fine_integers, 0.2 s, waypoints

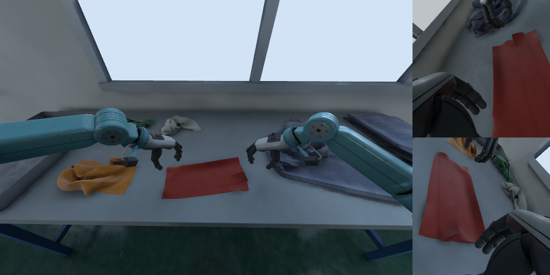R 531 -202 63, 1 0 -100, 50 87 0, 45, tips 15 17 124, 21 76 125, 4 77 125. L 520 134 82, 0 0 -100, -64 77 0, 52, tips 15 -13 125, 21 -80 125, 4 -81 125. Base. Head 0 40. Camera 197 0 468, 77 0 -64, 0 -100 0
53096,-20221,6298,8130,30281,-35,4476,1547,1660,12398,2097,7555,12510,396,7716,12531,52017,13410,8248,-10683,29502,-28,5243,1518,-1296,12452,2082,-8000,12544,421,-8079,12517,0,0,0,-4,6985

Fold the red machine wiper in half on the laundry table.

53088,-20192,6276,8163,30277,-54,4119,1547,1960,12398,2097,7355,12510,396,7517,12554,52010,13404,8195,-10663,29508,-26,4893,1518,-1596,12452,2082,-7800,12545,421,-7879,12517,12,3,1,4,6985
